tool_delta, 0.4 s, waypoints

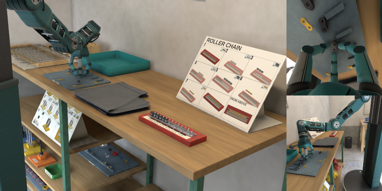R -302 525 1805, 0 100 0, 94 0 -35, 27, tips 0 -22 152, 19 11 152, -19 11 152. Base. Camera 551, 1 33 94, 100 -3 0

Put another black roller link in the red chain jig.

R502501499500500478501t500500500i500500500m499500501 B500500500
